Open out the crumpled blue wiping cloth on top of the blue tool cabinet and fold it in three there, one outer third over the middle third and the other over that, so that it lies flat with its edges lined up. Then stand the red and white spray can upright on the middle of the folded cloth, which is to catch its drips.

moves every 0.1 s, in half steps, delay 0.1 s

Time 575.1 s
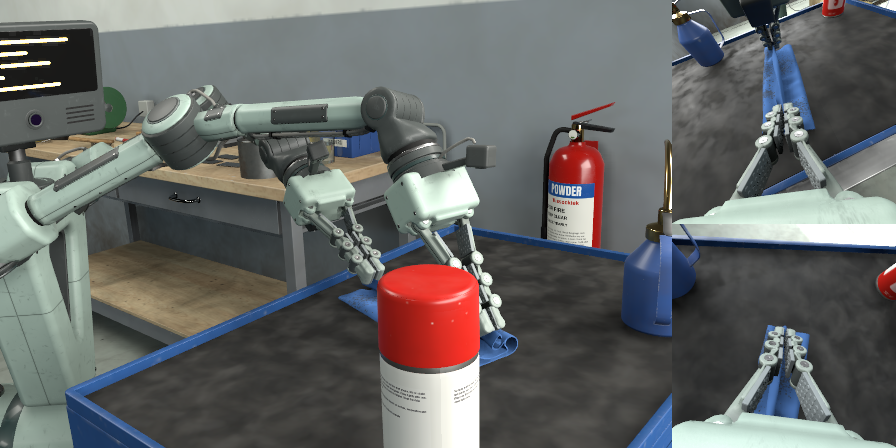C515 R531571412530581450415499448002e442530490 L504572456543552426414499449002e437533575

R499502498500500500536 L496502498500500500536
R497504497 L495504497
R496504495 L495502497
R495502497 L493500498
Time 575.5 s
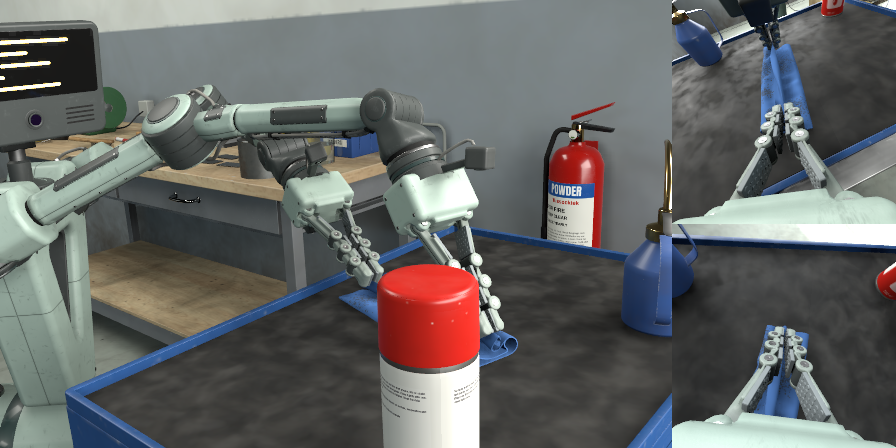C515 R530572411530581450415499448002e442530490 L503573455543552426414499449012e437533575

R488500492503500500500 L485498492
R480498486504500502500 L478498487
R472498480505500503500 L471500483
R469498480507500505500 L469500480
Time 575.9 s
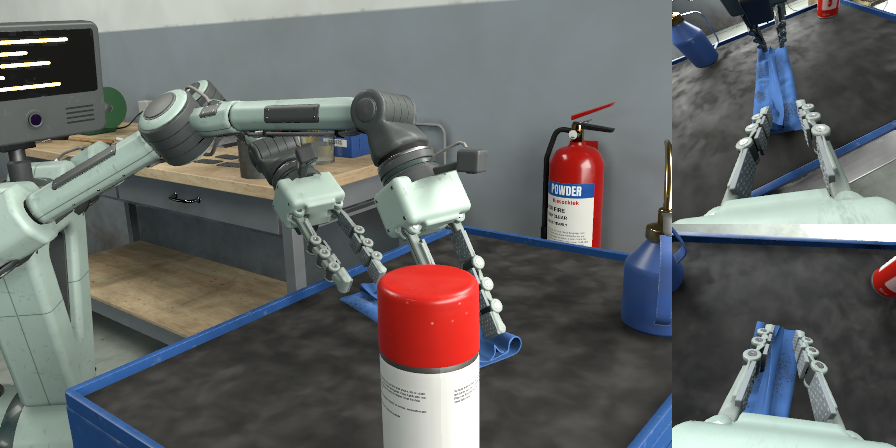C515 R526572408529583452415500448039e441528489 L498573453543552426414499449038e435530573

R466500479507500505500 L469498480
R465500478505500503500 L470500481
R466498479504500502500 L467500481500502500500
R466496479503500503500 L464494481500504500500
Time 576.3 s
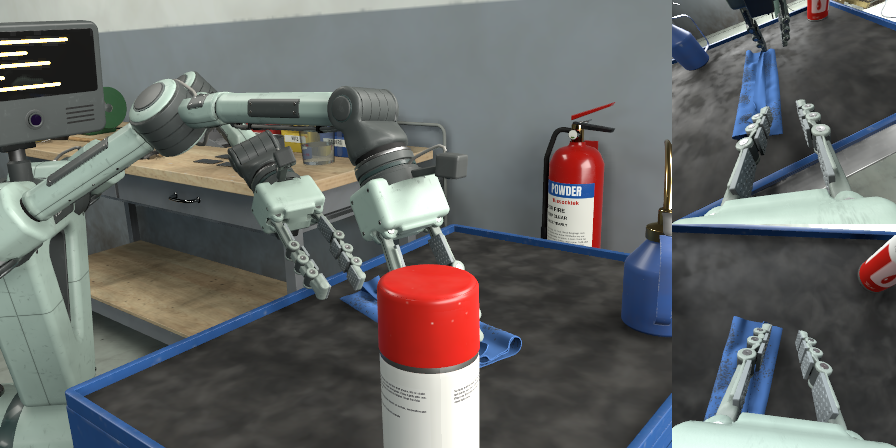C515 R519572404527586456415500448039e439524488 L491572448543552426414499449038e431526570

R467476481 L463474488499504498500
R471458483 L465460496499504498500
R482468492 L477468501
R496490498
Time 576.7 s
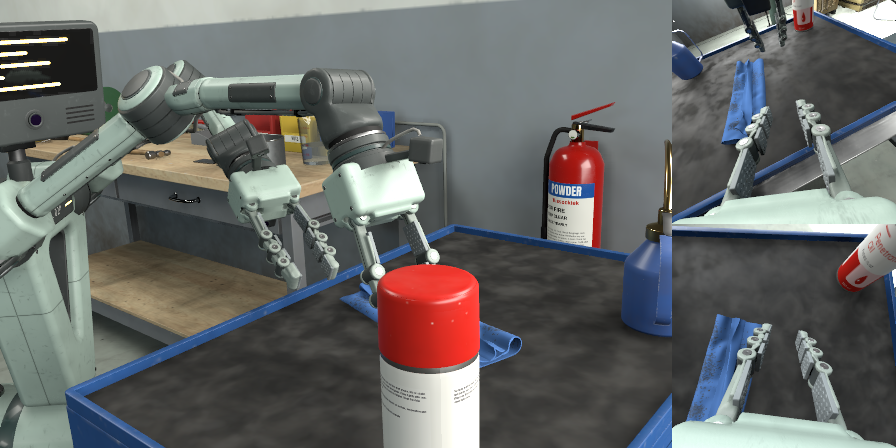C515 R513565400526586456415499448039e436520487 L484566447542551425413500452038e428521571

hold
hold
R512496511500500500461 L517494504500500500462
R527494522499500498500 L536492508
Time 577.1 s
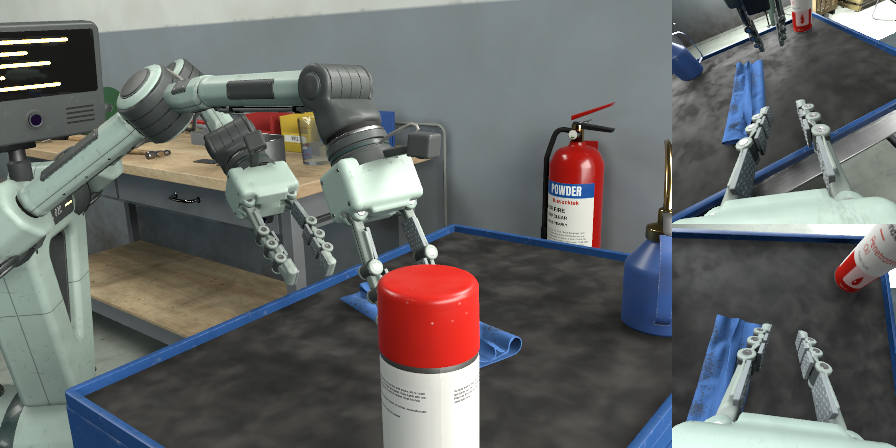C515 R513565401526586456415499448039e436520487 L485566447541552425412500452038e428521571

R537496527 L545494511
R534494526497500497500 L542494511500498500500
R530492525497500497500 L540494510
R532494525 L540494510501498502500
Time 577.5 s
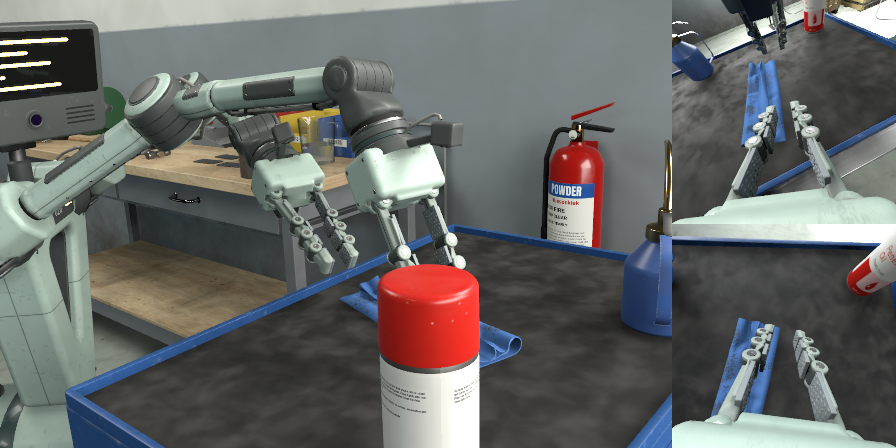C515 R520564406527585455415500448026e438523487 L494564449542552425413500451015e433527572

R534502524497500500500 L540502513
R533508519496500498500 L536508517503498500500
R534510521497500497500 L534510521503498500500
R534510521497500497500 L534510521501498502500
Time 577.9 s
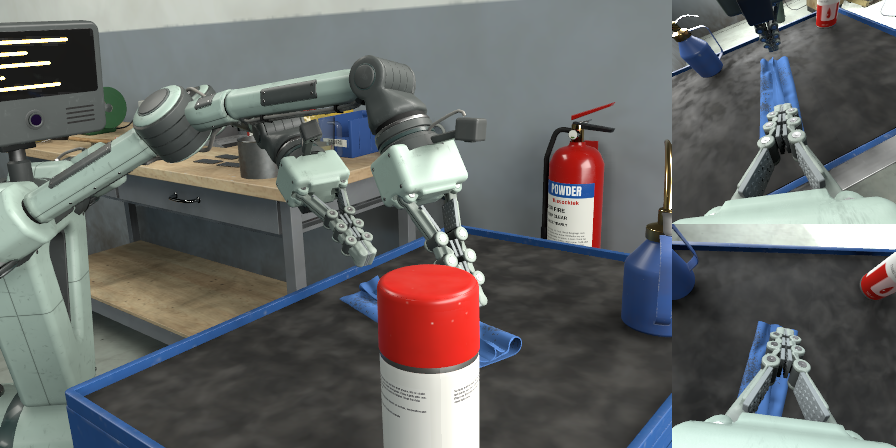C515 R528564411528584453415499448000e440527487 L503565452542554427413500450000e435533571

R533512519 L533512519503498503500
R530510519499500498500 L530510516
R516506512 L516506510
hold
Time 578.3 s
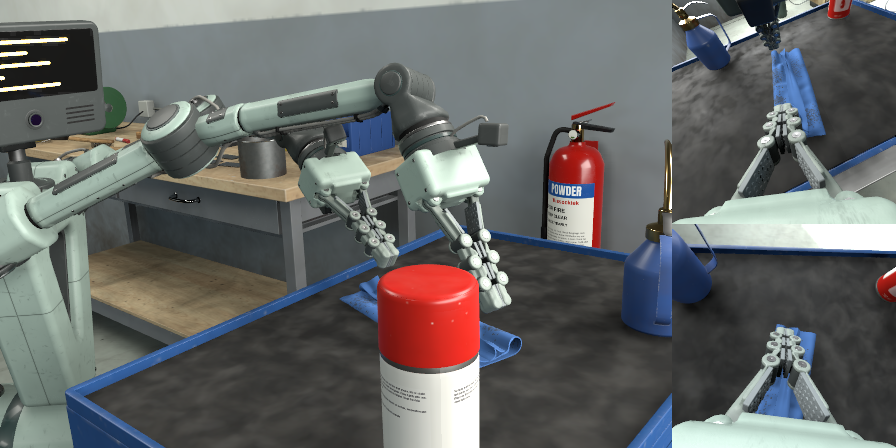C515 R534567416528583451414499448000e443533485 L510568456542555428414499449000e438538572

R500500500 L500498500
hold
L500504500
R502512499 L500512503
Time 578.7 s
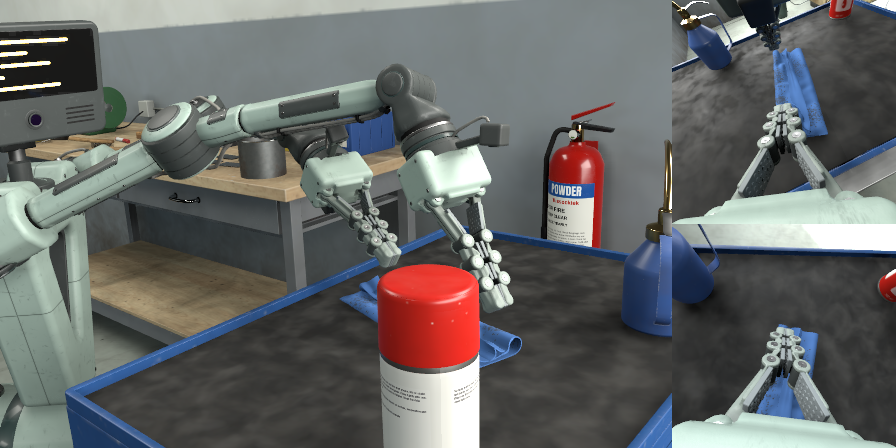C515 R534567416529583452414499448000e443533485 L510568456542555428414499449000e438538572

R502524499 L501522504
R502530499 L502530506
R500528497 L500530506
R500516497 L498516504
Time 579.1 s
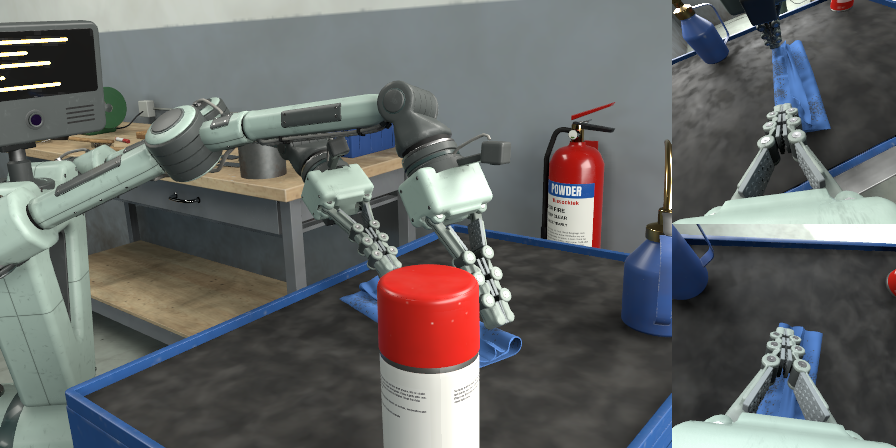C515 R535573415529583452415499448000e444534487 L510573457542555428414499449000e439539574

hold
hold
hold
R500504500 L502504499
R500508500e498492504 L502508499
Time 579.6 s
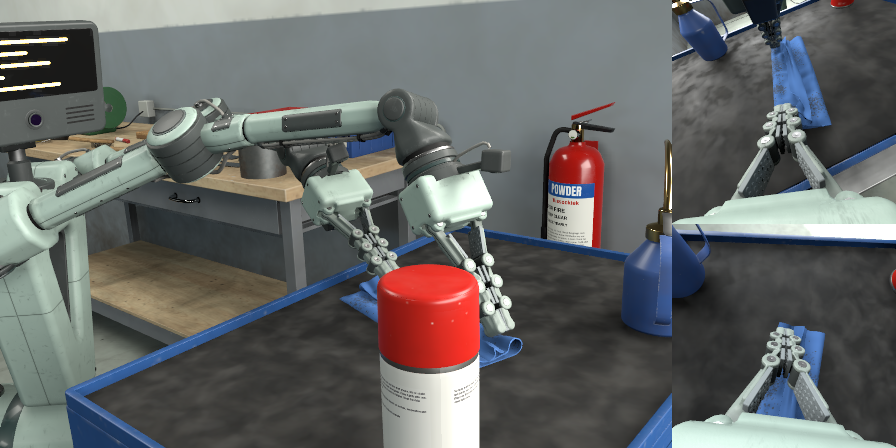C515 R535573415529583452414499448000e444534487 L509574458542555428414499449000e439539574

R500510500e498494504 L500510500
R498508501e498500504 L498508501
hold
hold
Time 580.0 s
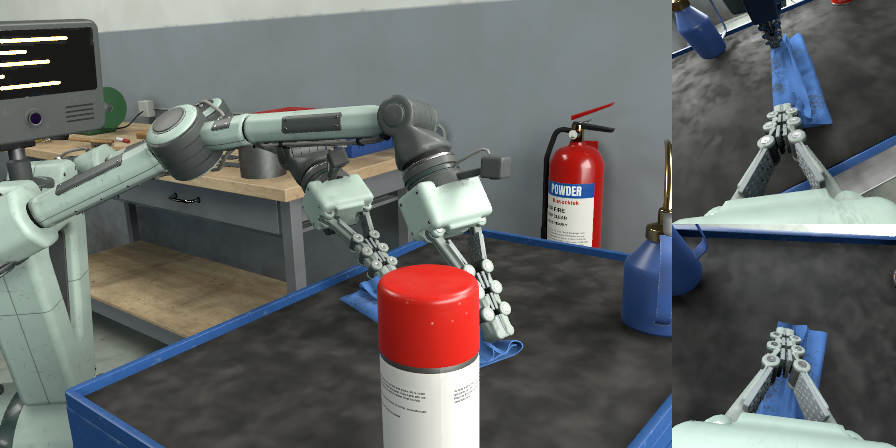C515 R535575415529583452414499448000e444534488 L510576458542555428414499449000e439540574

hold
hold
R492502494500500500540 L492504494502500499540
R484502488500500500540 L482506489502500499540
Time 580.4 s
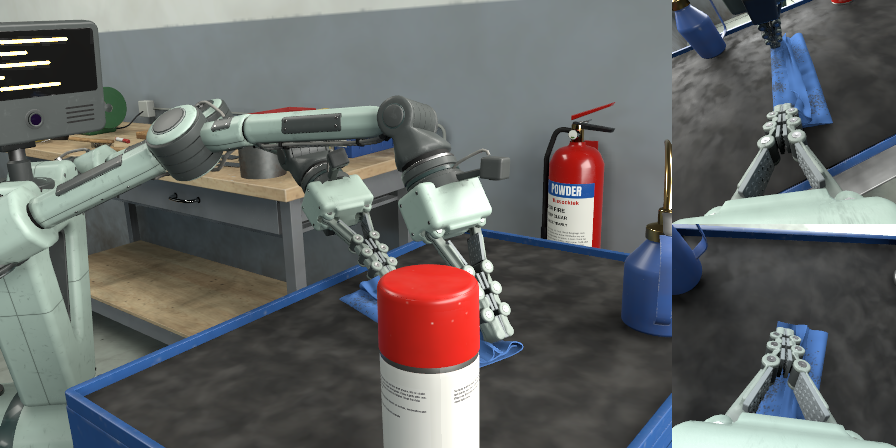C515 R534575415529583452414499448000e444533488 L509576458542555428414499449000e439539574

R478500487500500500540 L477502486500500500540
R479502489500500500540 L481500487500500500540
R481502490500500500540 L481502487500500500540
R481502487500500500540 L479502489501500502540e489482491
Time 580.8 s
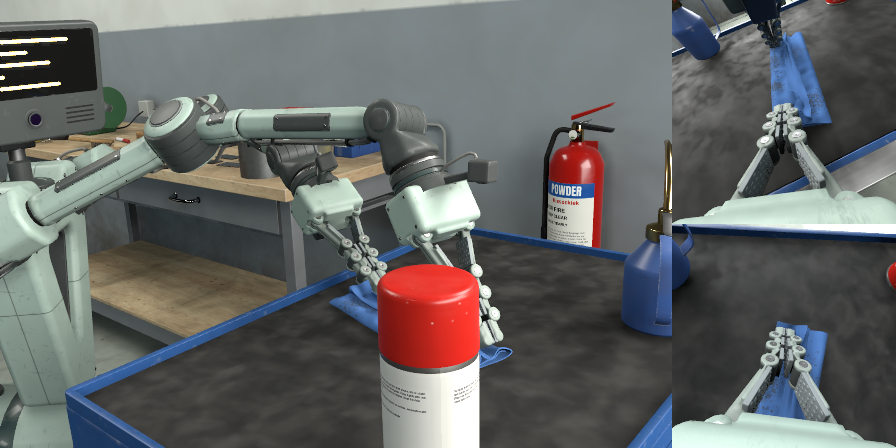C515 R531575413529582452415500448004e443531491 L505576455542555428414500449003e438537573

R488504492500500500540 L488502492501500502540
R497504497501500502536 L497504497500500500539
hold
hold
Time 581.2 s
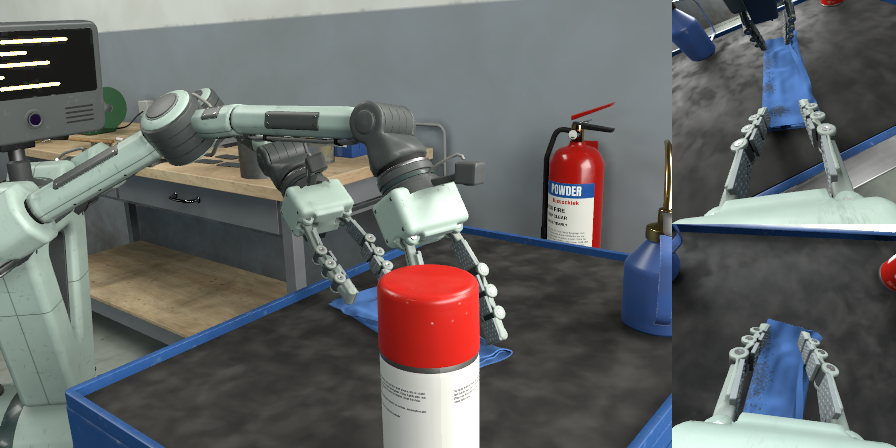C515 R528575411529583452415500448064e442529491 L503576454542555428414500449062e437535572

hold
hold
R500492500 L502490499
R500482500 L499480498
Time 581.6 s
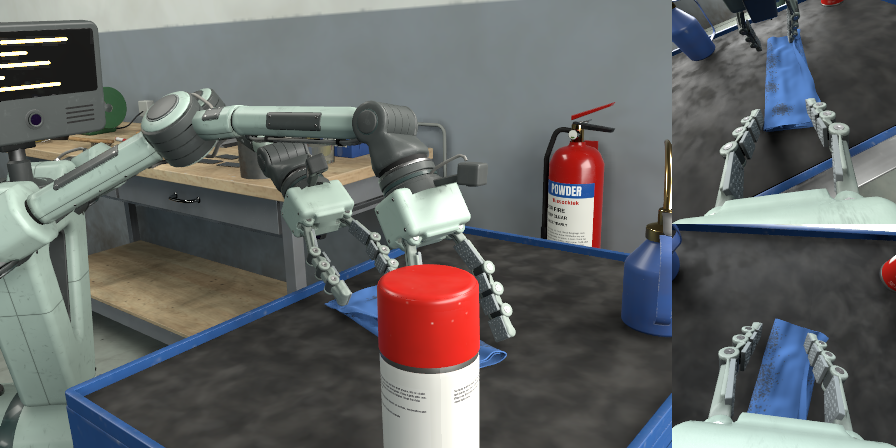C515 R528575411529583452415500448065e442529491 L503576454542555428414500449065e437535572

R500474500 L499474498
R498474501 L500474500
R494474505499500498500 L497478503
R489474509 L492478507497500500500
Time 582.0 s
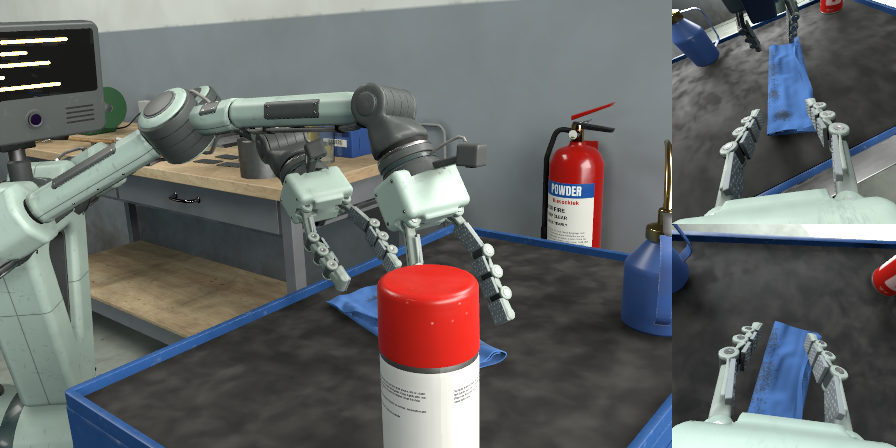C515 R527569411529582452415500448065e441527491 L502570454542555428414500449065e436533572

R486470512497500500500 L489476509496502498500
R485470513 L489476509
R485470513 L488478508499502498500
R488472513499500498500 L490480506499502498500
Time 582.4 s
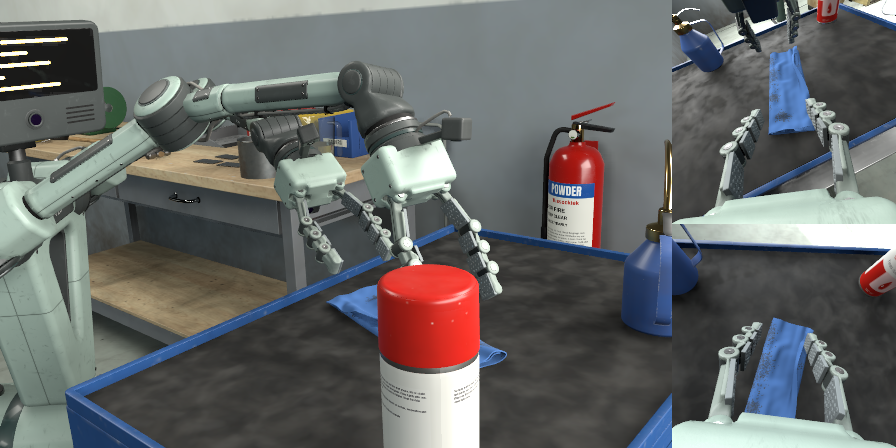C515 R524563414530582451415499448065e438523496 L500565455542553427413500450065e435529576

R492482507 L495488504
L498498501
hold
hold
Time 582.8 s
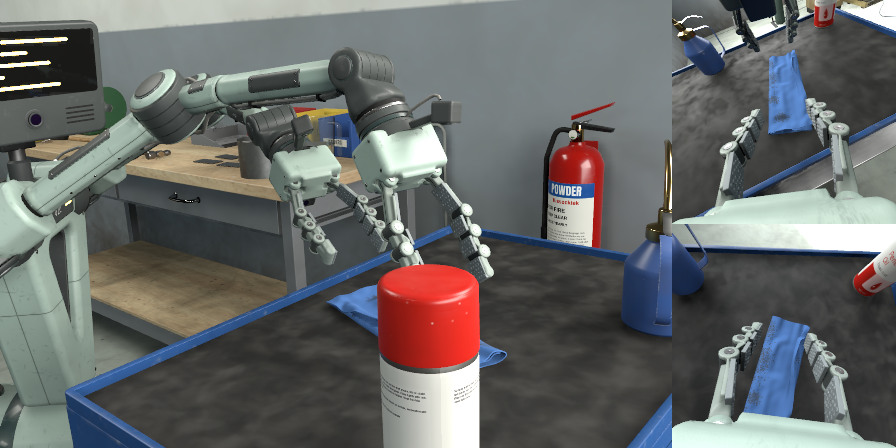C515 R523561415530581450415500448065e438522497 L499564456542553426413500450065e435528577

R498506501504502505460 L501490528497502500500
R494512500507506508460 L502480557496502498500
R493514501509506508460 L504476568496502498500
R492514499509506508500 L503478564499504498500
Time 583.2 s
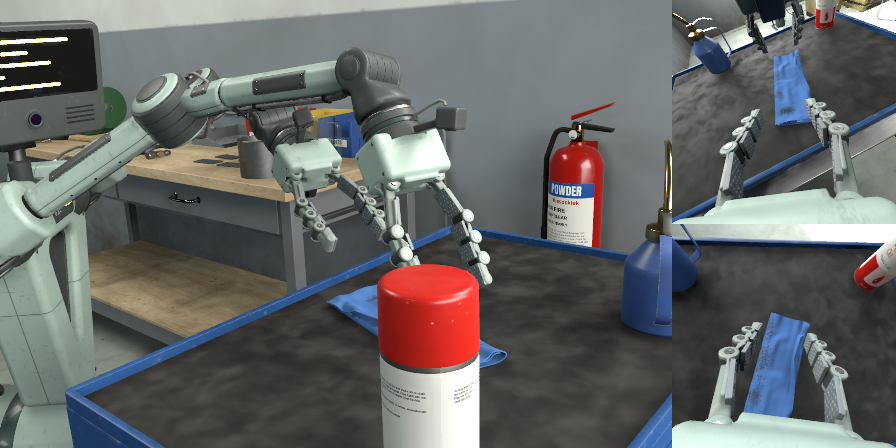C515 R522563415525585453413498451064e439524494 L499560466542551425413499451065e436525588

R493514498509506508500 L504478563499504498500
R494514500508506509460 L504478565497504500500
R493514501509506508460 L507480568
R493514498508504506471 L511484573
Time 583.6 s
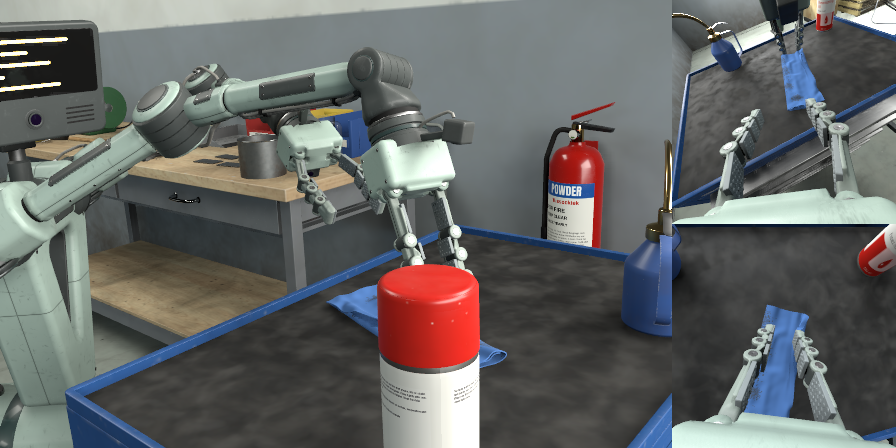C515 R521566415517589458411496455025e440526488 L500556480540549423412500453065e436525603

R496516498504502505500 L512482572
R498516501 L514482573
R498514501 L515482575
R498514501 L515482575
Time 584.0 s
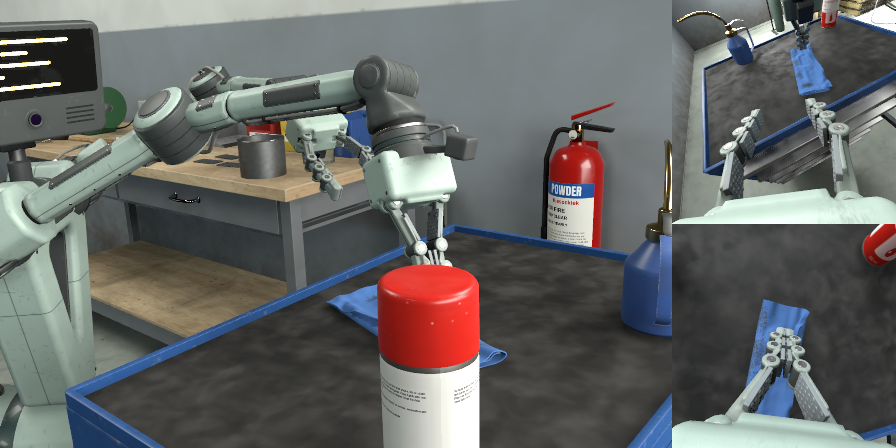C515 R520569415515590459411495455000e441528487 L503552497540549423411500453065e435527617

R498514501 L512484572
R498514501 L512482572
R497514500 L512482574e485506550
R497514500 L510484569e486506544
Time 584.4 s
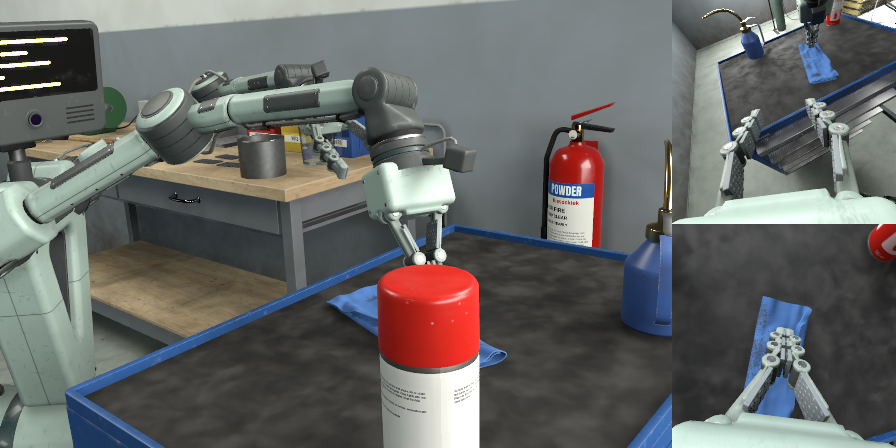C515 R519572415515590459411495455000e441528489 L506548513540549423411499454065e433530629

R500508500 L506490540
hold
L502500499
hold
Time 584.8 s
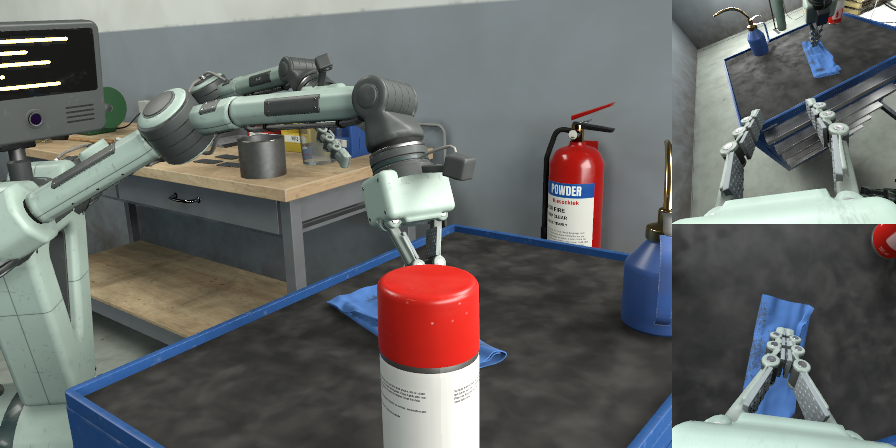C515 R519573415515590459411495455000e441528489 L507546519540549423411499454065e432531633

hold
R500504500
R500510500
R500512500
R500510500
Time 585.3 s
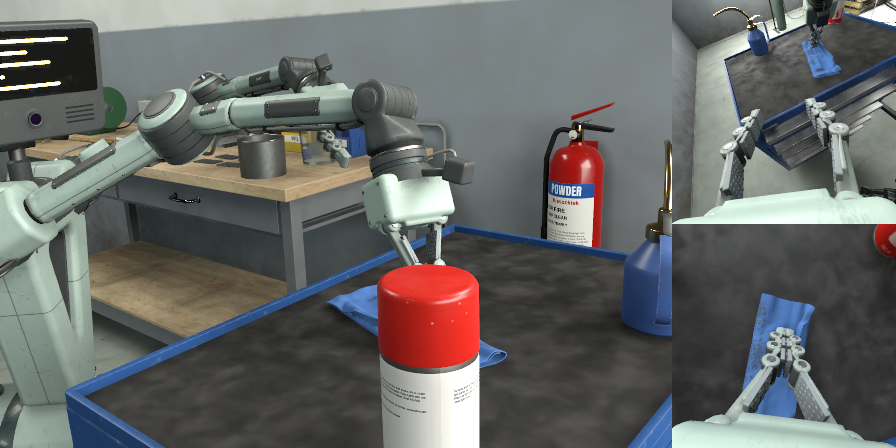C515 R519575415515590459411495455000e442529490 L507546519540549423411499454065e432531633

hold
hold
hold
R492502497502500499536
R485502492
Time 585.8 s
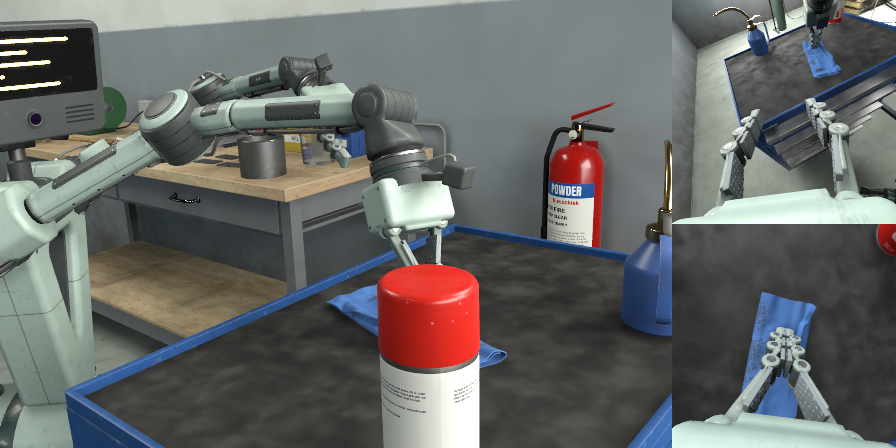C515 R519576415515590459411495455000e441528491 L507546519540549423411499454065e432531633

R481502490
R484502490
R489502494
hold
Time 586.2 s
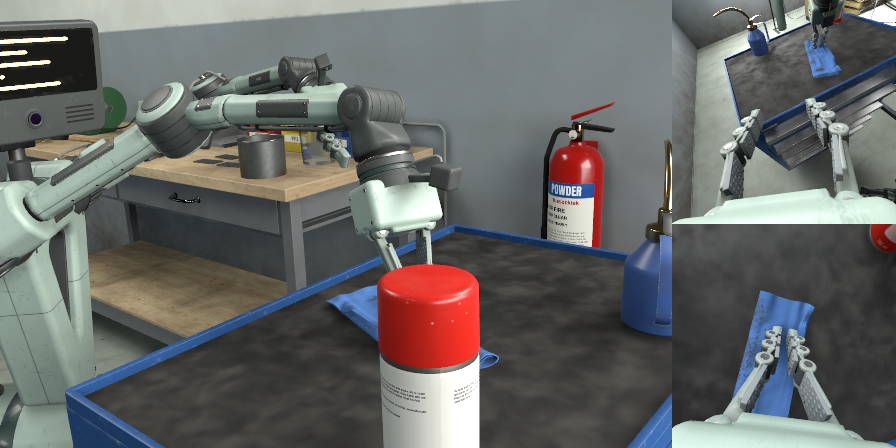C515 R515575413516590460411496455022e440526492 L507546519540549423411500454065e432531633

hold
R501504502
hold
hold
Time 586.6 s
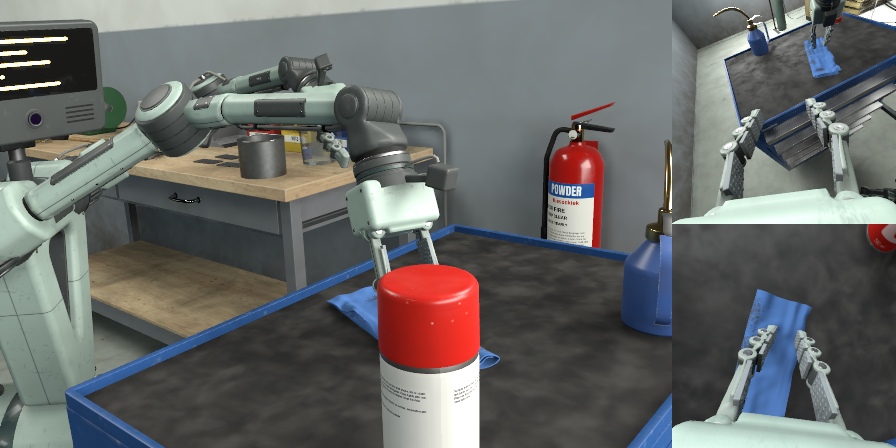C515 R515575413516590460411496455035e440526492 L507546519540549423411499454065e432531633

R502492499e496494493
R502478499e495492488
R500470500e496492490
R497470503e495490497
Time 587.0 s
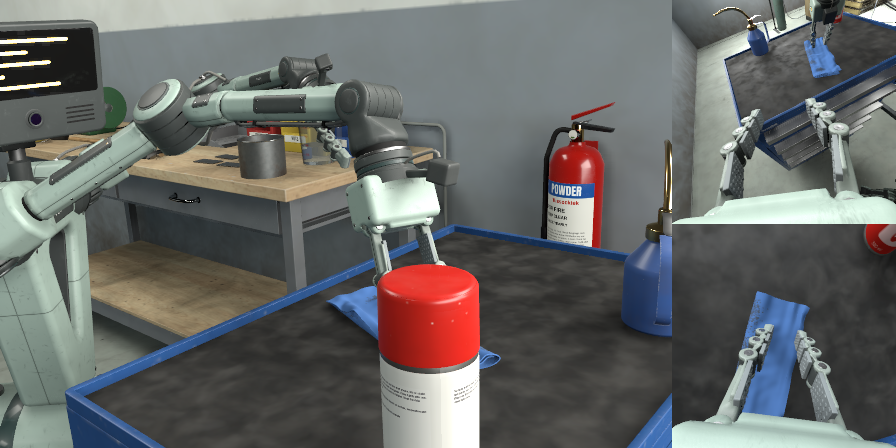C515 R515572413516590460411495455036e439525491 L507546519540549423411499454065e432531633

R488462505493494495500e483474523
R480452507489488491500e471458549
R474444512488486489500e467454556
R472444511487488488500e464456553
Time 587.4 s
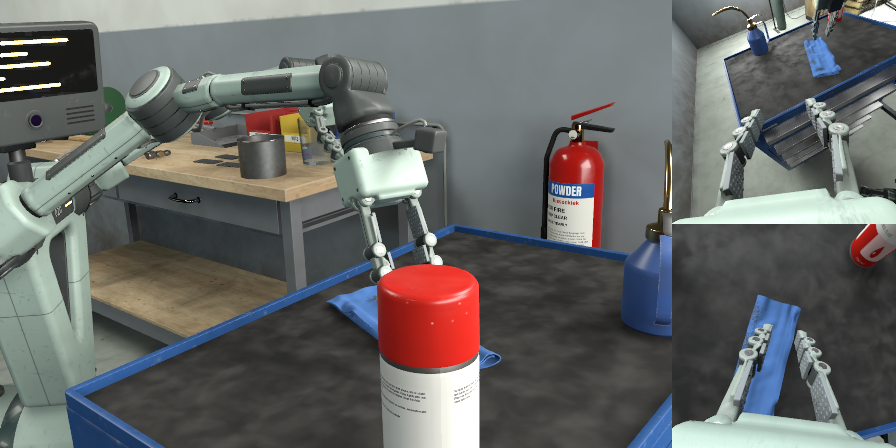C515 R512563414522587456413497450036e434517499 L507546519540549423411499454065e432531632

R475450511488488489500
R478452511489488491500
R487470506492492494500
R496492501
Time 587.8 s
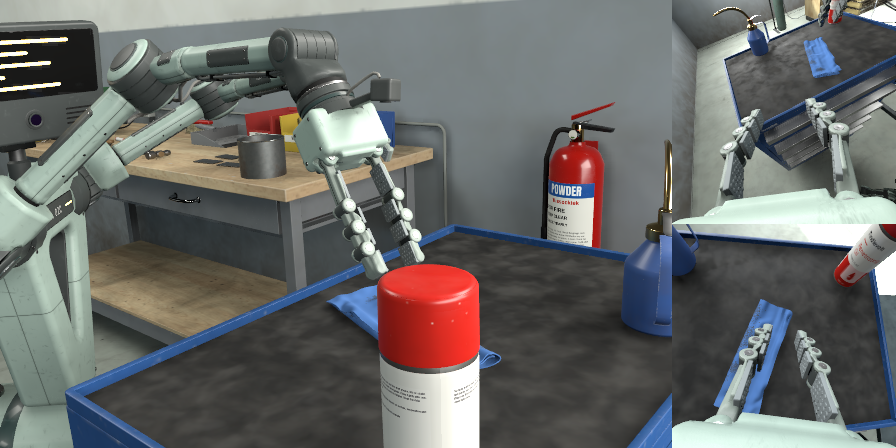C515 R507552417534581451418500442036e426510507 L507546519540549423411499454065e432531632

hold
hold
R486492472496496495540
R474488440489494491540
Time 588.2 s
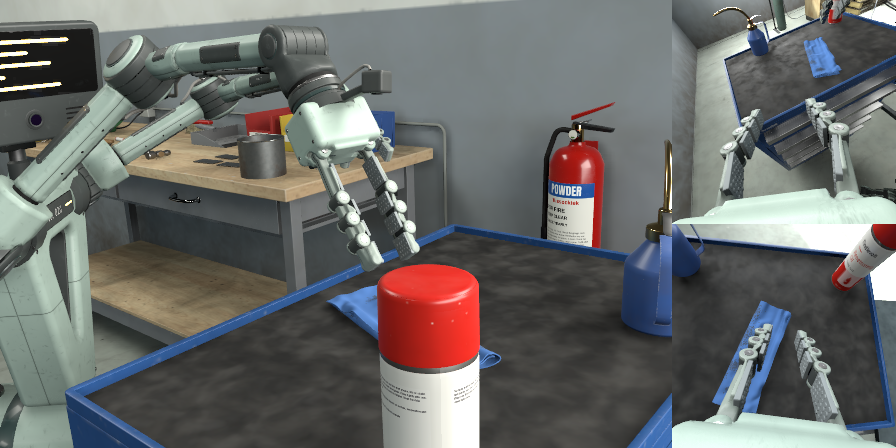C515 R507552417534580451418499442036e427510507 L507546519540549423411499454065e432531632

R469488429488494489540
R469488431488494489540
R468486433485492489540
R468486430485492489540 L500500500
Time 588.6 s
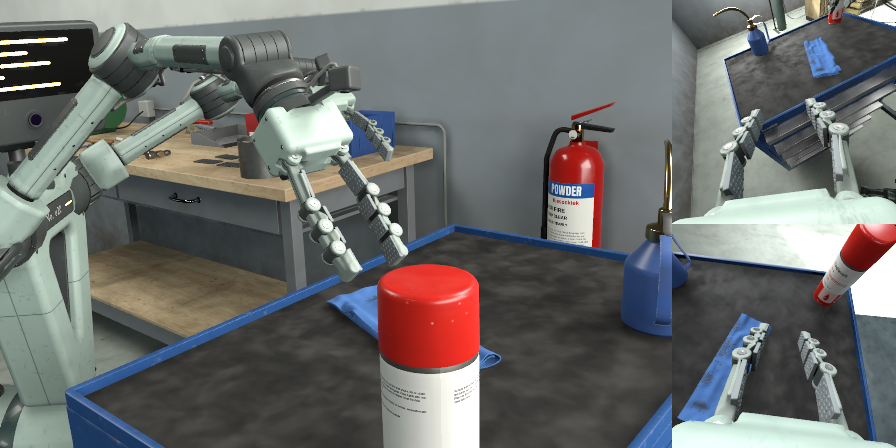C515 R500549401544572446422500437059e421503501 L507546519540549423411499454065e432531633

R471486430487494488538e465464454
R472486432487494488500
R470486433486494491500
R475488432486494491500
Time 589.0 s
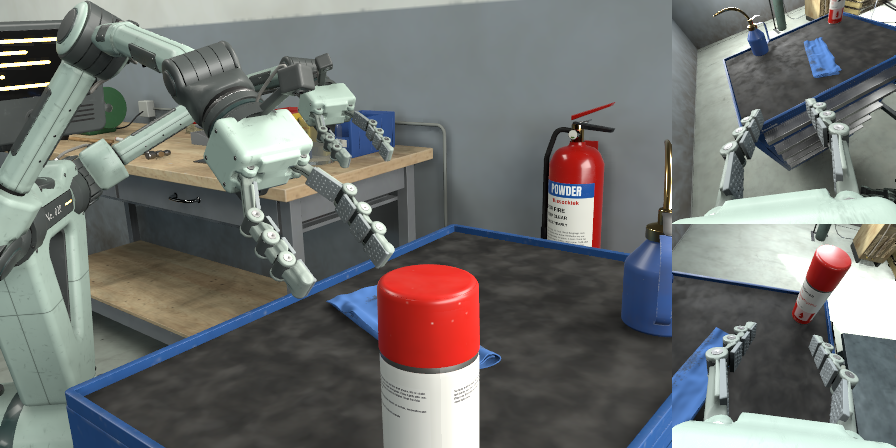C515 R493546385553562441426500433091e413496489 L507546519540549423411499454065e432531633

R494496439489494491500
R511504445492494491500
R519508449492494491500
R520506450492494491500
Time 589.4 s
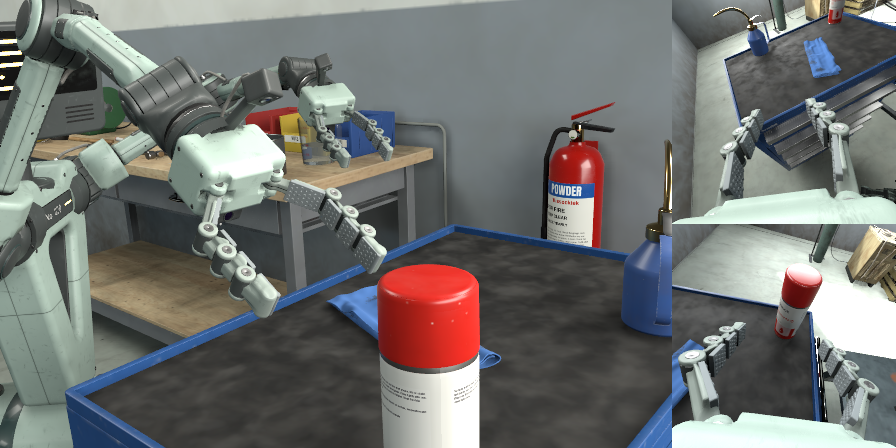C515 R493545372559553440429500430104e408494474 L507546519540549423411499454065e432531633

R519506449492494491500
R519506452493494492500
R512504471496496495500
R503500492
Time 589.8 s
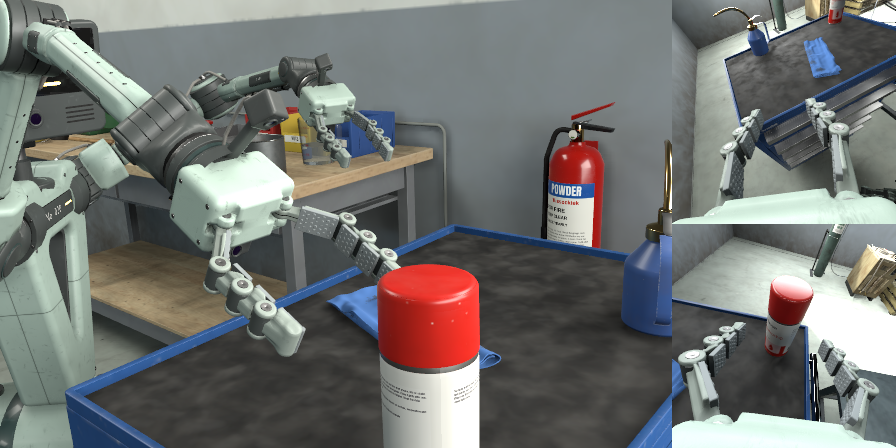C515 R497547362564547440432500427104e406496463 L507546519540549423411499454065e432531633

hold
hold
R512508489
R524516479
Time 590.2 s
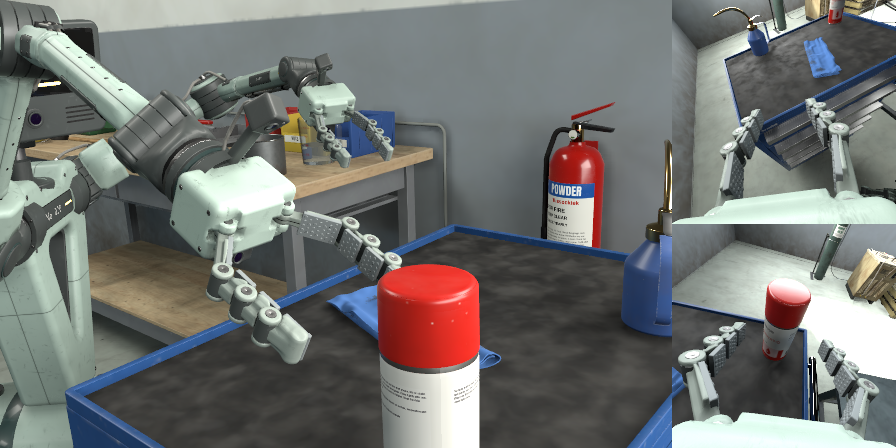C515 R497547361565546440432500427104e406498461 L507546519540549423411499454065e432531633

R527522476
R526520478
R527516479
R526518478
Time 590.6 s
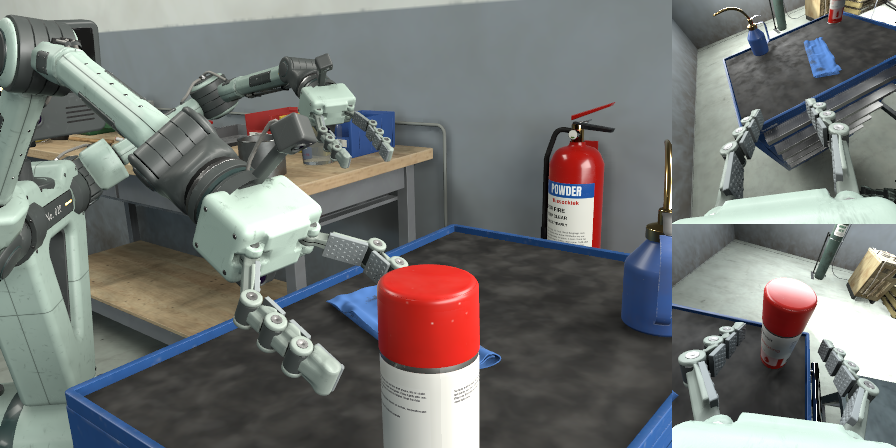C515 R503551356565547440432500427104e412504456 L507546519540549423411500454065e432531633

R524518476
R523516477
R515510487
hold
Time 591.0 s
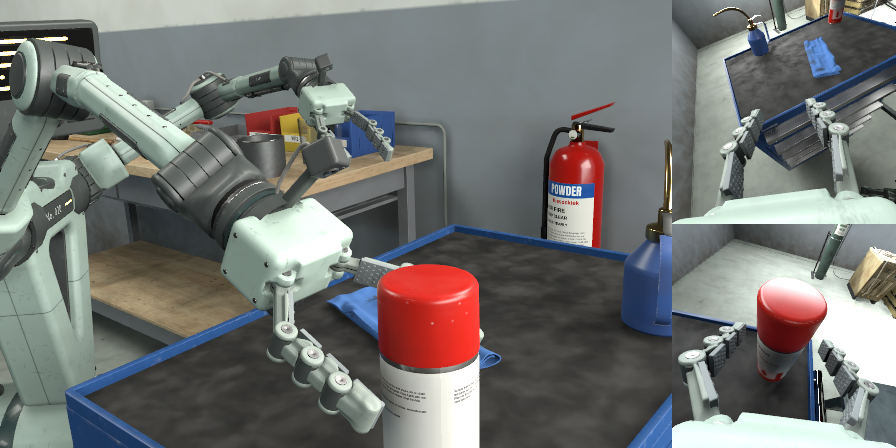C515 R509555351565547440432500427104e417510453 L507546519540549423411499454065e432531633

hold
hold
R500500500500500500460
R500500500500500500460
R500500500500500500460
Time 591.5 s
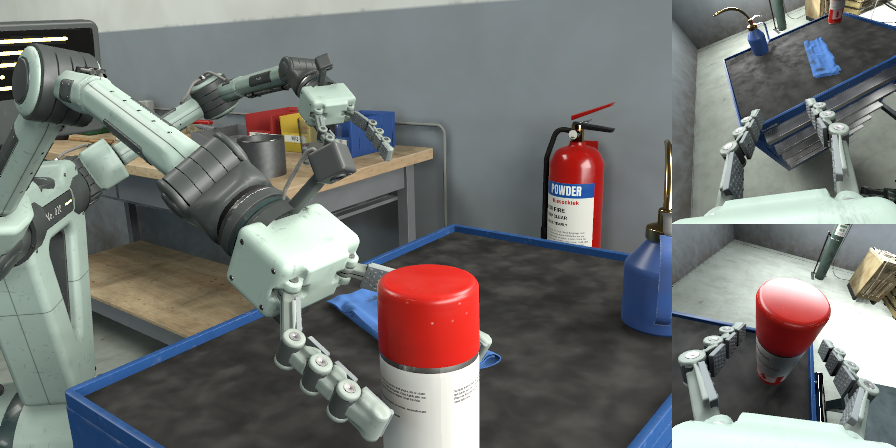C515 R509555351565546440432500427104e417510453 L507546519540549423411499454065e432531633

hold
R500500500500500500460
R500500500500500500460
R500500500500500500470
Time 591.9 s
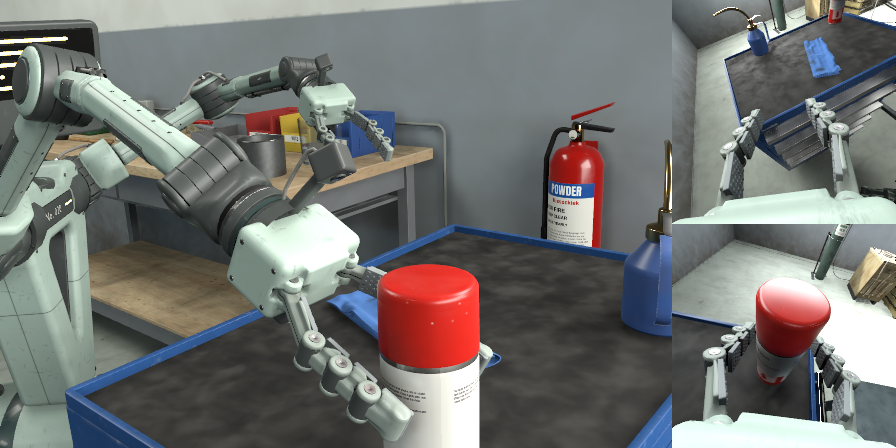C515 R509555351565546440432500427069e417510453 L507546519540549423411499454065e432531633

hold
hold
R500500500
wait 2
R500490500
R500478500
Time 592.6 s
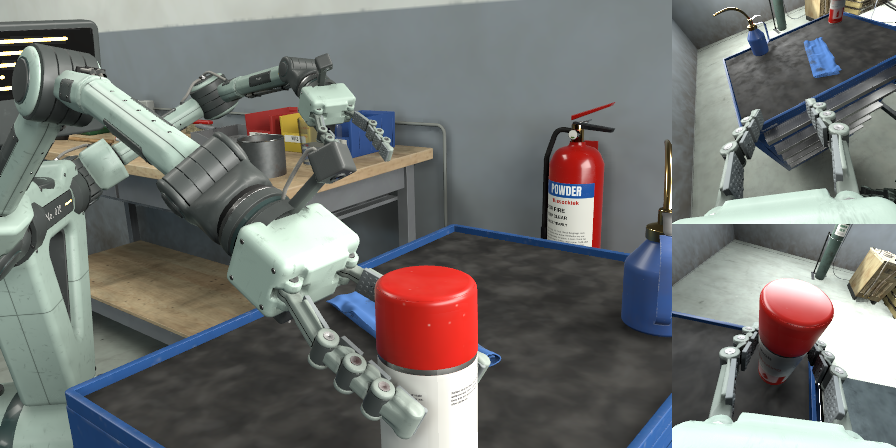C515 R509555351565547440432500427064e417510453 L507546519540549423411499454065e432531633

R501468502
R500468506
R497472518497498500500
R498472531497496500500
